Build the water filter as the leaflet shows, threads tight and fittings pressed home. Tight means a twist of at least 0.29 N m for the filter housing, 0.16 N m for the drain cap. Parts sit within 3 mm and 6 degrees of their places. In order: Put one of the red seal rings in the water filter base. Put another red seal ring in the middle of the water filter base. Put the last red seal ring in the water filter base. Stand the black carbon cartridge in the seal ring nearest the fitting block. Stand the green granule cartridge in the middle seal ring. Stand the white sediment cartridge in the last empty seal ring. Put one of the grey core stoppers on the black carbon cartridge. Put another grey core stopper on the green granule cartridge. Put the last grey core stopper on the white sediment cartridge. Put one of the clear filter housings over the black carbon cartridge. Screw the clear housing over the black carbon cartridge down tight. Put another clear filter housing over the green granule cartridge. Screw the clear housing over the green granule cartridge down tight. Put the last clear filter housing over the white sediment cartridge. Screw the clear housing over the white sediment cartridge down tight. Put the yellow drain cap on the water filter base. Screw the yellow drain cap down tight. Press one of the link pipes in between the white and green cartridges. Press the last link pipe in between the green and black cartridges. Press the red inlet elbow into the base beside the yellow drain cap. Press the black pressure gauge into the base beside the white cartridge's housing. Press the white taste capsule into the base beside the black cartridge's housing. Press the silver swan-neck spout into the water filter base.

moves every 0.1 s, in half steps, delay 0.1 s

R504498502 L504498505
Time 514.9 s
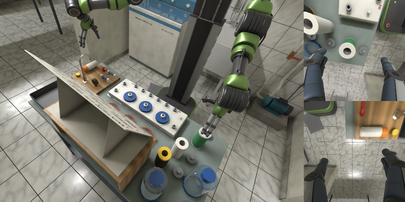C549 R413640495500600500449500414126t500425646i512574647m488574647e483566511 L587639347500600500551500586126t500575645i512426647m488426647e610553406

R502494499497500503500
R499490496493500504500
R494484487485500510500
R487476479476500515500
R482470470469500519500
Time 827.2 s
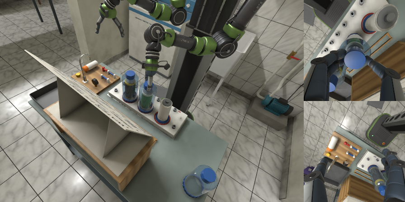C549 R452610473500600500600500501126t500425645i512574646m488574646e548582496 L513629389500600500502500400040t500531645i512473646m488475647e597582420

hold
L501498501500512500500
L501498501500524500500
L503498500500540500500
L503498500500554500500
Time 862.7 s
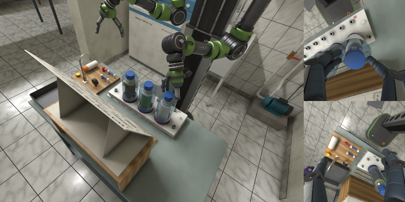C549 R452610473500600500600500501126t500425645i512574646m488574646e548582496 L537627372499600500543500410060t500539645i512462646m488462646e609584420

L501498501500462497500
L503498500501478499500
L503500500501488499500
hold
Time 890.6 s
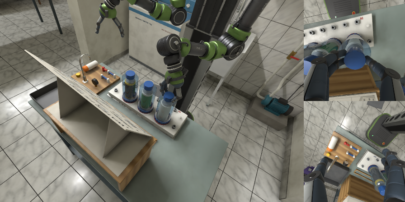C549 R452610473500600500600500501126t500425645i512574646m488574646e548582496 L537629372500600500560500420040t500531645i512474647m488474647e606583419

L501500501499566501500
L501500501499574501500
L501498501499576501500
L501498501500578500500
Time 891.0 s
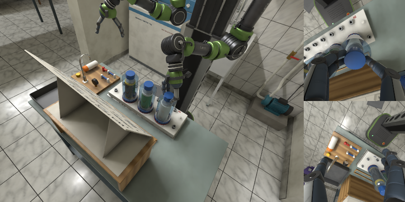C549 R452610473500600500600500501126t500425645i512574646m488574646e548582496 L537629372500600500531500405040t500531645i512474647m488474647e611584421

L501498501500578500500
L501498501499578501500
L501498501499576501500
L501498501499576501500
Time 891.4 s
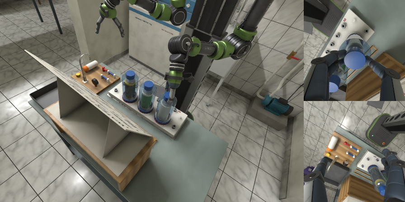C549 R452610473500600500600500501126t500425645i512574646m488574646e548582496 L537629372500600500489500401040t500531645i512474647m488474647e617584424

L501498501499576501500
L500498500500576503500
L500498500500570503500
L500498500499560501500
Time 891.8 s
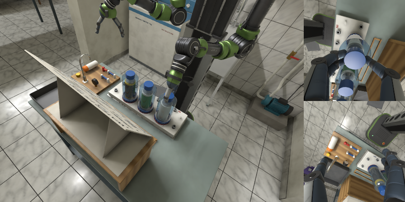C549 R452610473500600500600500501126t500425645i512574646m488574646e548582496 L537629372500600500450500413040t500531645i512474647m488474647e622584426

L499498501499544501500
hold
hold
hold
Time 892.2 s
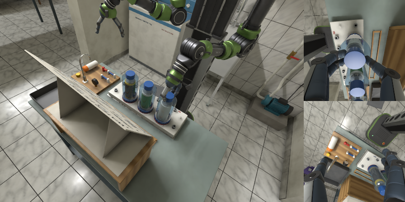C549 R452610473500600500600500501126t500425645i512574646m488574646e548582496 L537629372500600500429500430040t500531645i512474647m488474647e624583428

hold
L500498503500500500500
hold
Lt500492499i500507499m500506499
Lt500499500i500500501m500500501
Lt500501500i500499500m500499500
Lt500503500i500498500m500498500
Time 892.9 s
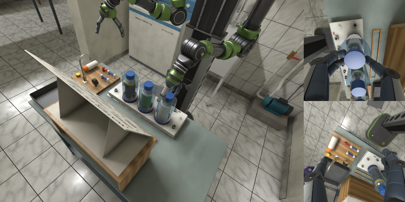C549 R452610473500600500600500501126t500425645i512574646m488574646e548582496 L537629372500600500427500431043t500532645i512472647m488473647e624583428

Lt500504499i500497499m500497499
Lt500508500i500490499m500489499
Lt500506500i500489499
Lt500503501i500493500
Lm500497500
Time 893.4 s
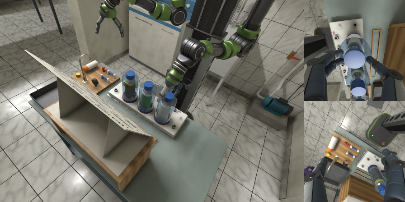C549 R452610473500600500600500501126t500425645i512574646m488574646e548582496 L537629372500600500427500431058t500539645i512464646m488464646e624583428

hold
L503498500500492500500
L503500500500476500500
L501500501500452500500
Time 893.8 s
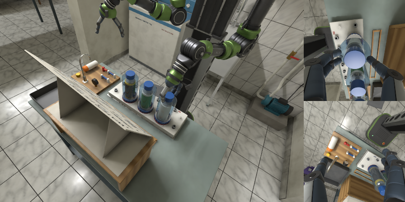C549 R452610473500600500600500501126t500425645i512574646m488574646e548582496 L537629372500600500429500430061t500539646i512461647m488462646e624583428

L501500501500426500500
L501498501500408500500
L500498500500398500500
L500498500499394501500
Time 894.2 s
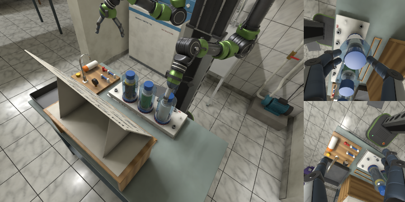C549 R452610473500600500600500501126t500425645i512574646m488574646e548582496 L537629372500600501460501408061t500539646i512461647m488461646e622584426

L500498500499392499500
L500498500499392499500
L500498500499392499500
L500498500499400499500
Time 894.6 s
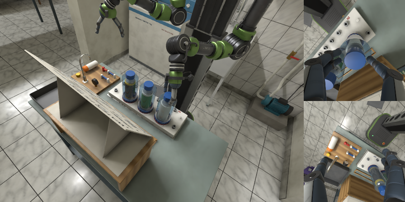C549 R452610473500600500600500501126t500425645i512574646m488574646e548582496 L537629372499600501517501401061t500539646i512461647m488461646e615584423

L500498500499416499500
L501498501499436499500
L501498501500454500500
L503498500500468500500
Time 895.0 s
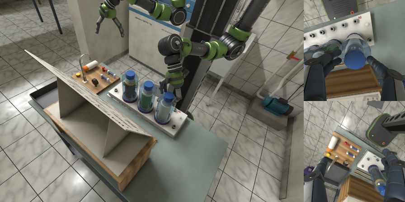C549 R452610473500600500600500501126t500425645i512574646m488574646e548582496 L537629372500600499558500419061t500539646i512461647m488461646e607583419

hold
hold
L501498501
Lt500495500i500505500m500505500
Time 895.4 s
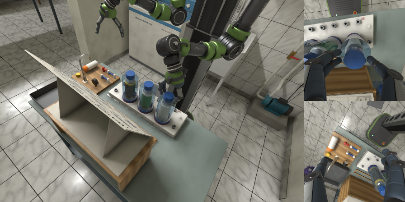C549 R452610473500600500600500501126t500425645i512574646m488574646e548582496 L537629372500600499566500425061t500539646i512461647m488461646e605583418

hold
Lt500495500i500505500m500505500
Lt500495500i500505500m500505500
Lt500495500i500505500m500505500
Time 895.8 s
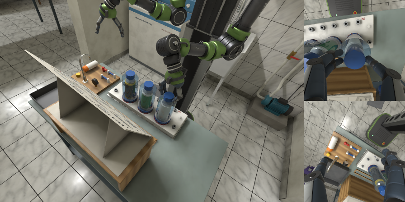C549 R452610473500600500600500501126t500425645i512574646m488574646e548582496 L537629372500600500566500425051t500534646i512466647m488466647e605583418

Lt500494500i500505500m500505500
Lt500500499i500505500m500505500
Li500505500m500505500
Li500505500m500505500
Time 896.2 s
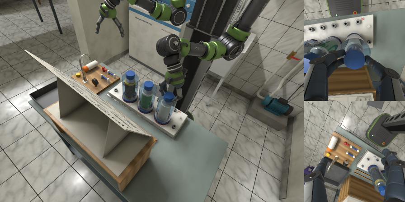C549 R452610473500600500600500501126t500425645i512574646m488574646e548582496 L537629372500600500566500425044t500532646i512471647m488471647e605583418

Lt500495499i500502499m500502499
Lt500488498i500505498m500505498
Lt500482496i500509497m500509497
L503500500500504500500i500510498m500510498
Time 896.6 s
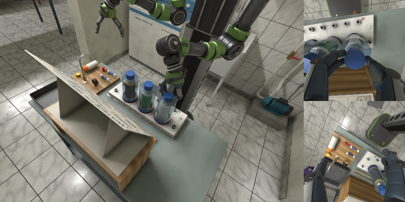C549 R452610473500600500600500501126t500425645i512574646m488574646e548582496 L537629372500600500566500425041t500531645i512473646m488473646e605583418

L501500501500512500500t500484496i500511498m500511498
L501500501500522500500i500511497
L500500503500530500500m500511497
L501500501500540500500
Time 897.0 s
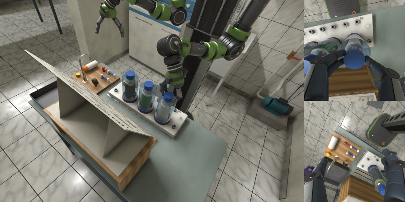C549 R452610473500600500600500501126t500425645i512574646m488574646e548582496 L537629371500600500561500421040t500530645i512473646m488473646e605583419

L500500503500554500500
L500500503500566500500
L502500504500574500500
L503500503499576501500
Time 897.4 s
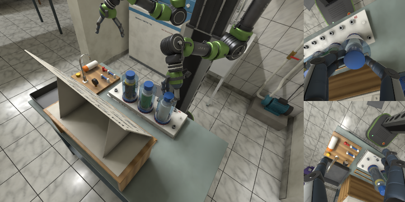C549 R452610473500600500600500501126t500425645i512574646m488574646e548582496 L537629372500600500536500407040t500530645i512473646m488473646e609584420

L503500503499578501500
L500500503499578501500
L500500503499578501500
L501500501499576501500
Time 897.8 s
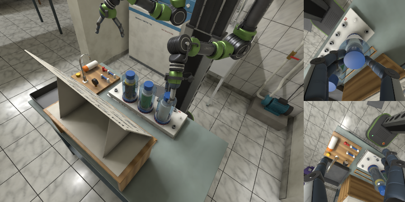C549 R452610473500600500600500501126t500425645i512574646m488574646e548582496 L537629372500600500495500400040t500530645i512473646m488473646e616584423

L501500501499576501500
L500500503500576500500
L501498501500578500500
L501498501501572501500
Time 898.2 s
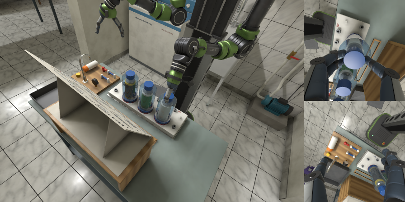C549 R452610473500600500600500501126t500425645i512574646m488574646e548582496 L537629372500600500455500411040t500530645i512473646m488473646e621584425

L501498501500560503500
L500498503500542503500
L500498503499524501500
hold
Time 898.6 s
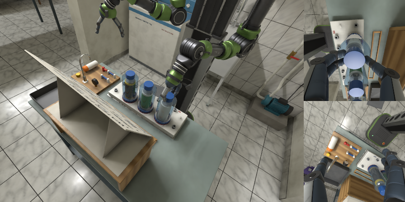C549 R452610473500600500600500501126t500425645i512574646m488574646e548582496 L537629371500600500430500429040t500530645i512473646m488473646e623584427

hold
L500498503500502500500
hold
hold
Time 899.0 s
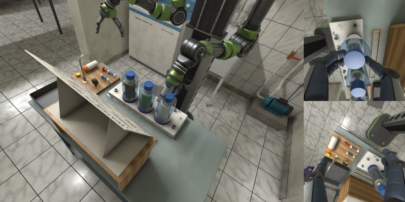C549 R452610473500600500600500501126t500425645i512574646m488574646e548582496 L537629371500600500427500431040t500530645i512473646m488473646e624583428

hold
Lt500492499i500506499m500506499
Lt500501500i500501500m500501500
Lt500501500i500499500m500499500
Lt500502500i500497500m500497500
Lt500503500i500496500m500496500
Lt500508500i500491500m500491500
Li500491500m500492500
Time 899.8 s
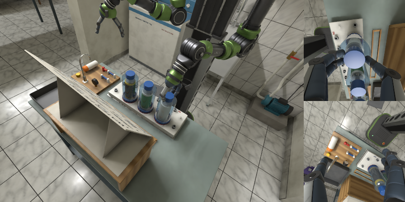C549 R452610473500600500600500501126t500425645i512574646m488574646e548582496 L537629372500600500427500431047t500534645i512469647m488469646e623583428

Lt500505500i500494500
Lm500497500
hold
L503500500500490500500
L503500500500476500500
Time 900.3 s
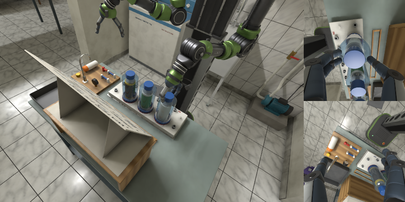C549 R452610473500600500600500501126t500425645i512574646m488574646e548582496 L537629372500600500427500431060t500540645i512462647m488462646e623583428

L501500501500452500500
L501500501500428500500
L501498501500408500500
L501498501500398500500
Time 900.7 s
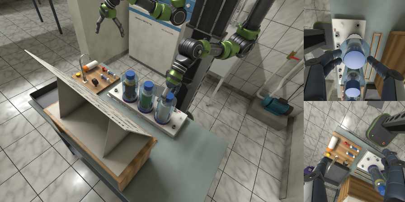C549 R452610473500600500600500501126t500425645i512574646m488574646e548582496 L537629372500600501443501418061t500540645i512462646m488462646e623584427

L500498500499394501500
L500498500497392500500
L500498500499390499500
L500498500499392499500
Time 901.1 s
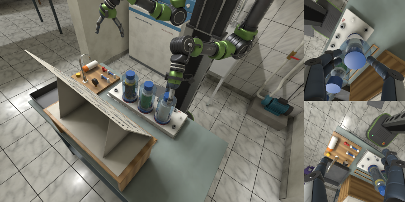C549 R452610473500600500600500501126t500425645i512574646m488574646e548582496 L537629372499600501495501400061t500540645i512462646m488462646e617584423

L500498500499400499500
L500498500499416499500
L501498501499436499500
L501498501500454500500
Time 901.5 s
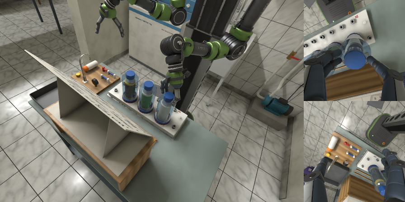C549 R452610473500600500600500501126t500425645i512574646m488574646e548582496 L537629372499600500548500412061t500540645i512462646m488462646e608584420

L501498501500470500500
hold
hold
hold
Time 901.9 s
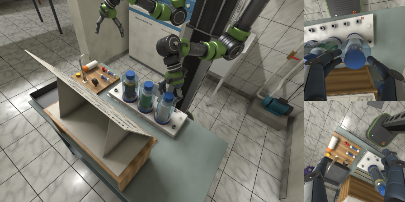C549 R452610473500600500600500501126t500425645i512574646m488574646e548582496 L537629372499600499565500424061t500540645i512462646m488462646e605583418

L501500501500498500500t500495500i500505500m500505500
hold
Lt500495500i500505500m500505500
Lt500495500i500505500m500505500
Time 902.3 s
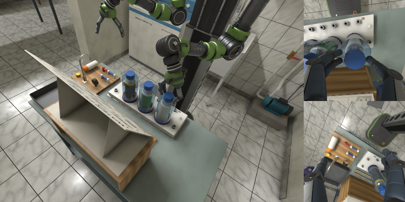C549 R452610473500600500600500501126t500425645i512574646m488574646e548582496 L537629372500600499566500425054t500536645i512465647m488465646e605583418

Lt500495500i500505500m500505500
Lt500495500i500505500m500505500
Lt500501500i500505500m500505500
Lt500501500i500505500m500505500
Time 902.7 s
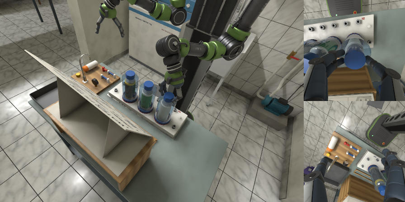C549 R452610473500600500600500501126t500425645i512574646m488574646e548582496 L537629372500600499566500425045t500532645i512470647m488470647e605583418

Li500505500m500505500
Lt500495499i500502499m500502499
Lt500488498i500505499m500505499
Lt500483496i500509497m500509497
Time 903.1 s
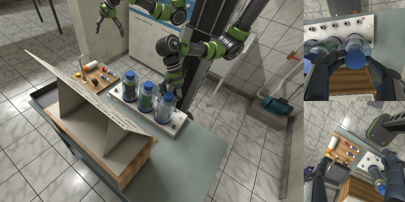C549 R452610473500600500600500501126t500425645i512574646m488574646e548582496 L537629372500600499566500425043t500534645i512473647m488474647e605583418

L503500500500504500500t500483496i500510497m500510497
L503500503500512500500i500512497m500512497
L503500503500522500500
L503500503500530500500
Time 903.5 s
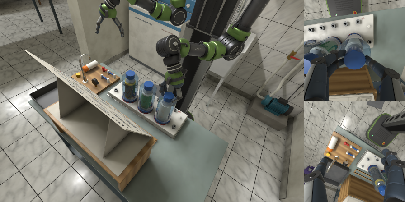C549 R452610473500600500600500501126t500425645i512574646m488574646e548582496 L537629372500600499565500424040t500531645i512473646m488474646e605583418

L503500503500540500500
L503500503500554500500
L501500501500566500500
L501500501500574500500
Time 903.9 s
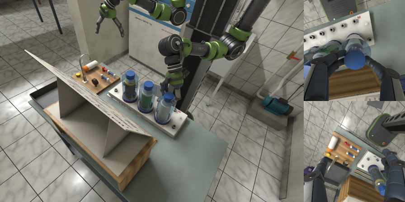C549 R452610473500600500600500501126t500425645i512574646m488574646e548582496 L537629372500600500549500413040t500531645i512474646m488474646e608584420

L501500501500576500500
L501500501499578501500
L501500501499578501500
L501498501499578501500
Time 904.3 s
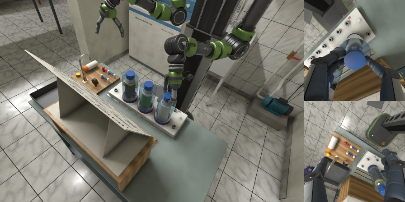C549 R452610473500600500600500501126t500425645i512574646m488574646e548582496 L537629372500600500511500401040t500531645i512473646m488474646e614584422

L501498501499576501500
L501498501499576501500
L501498501500576500500
L501498501500578500500
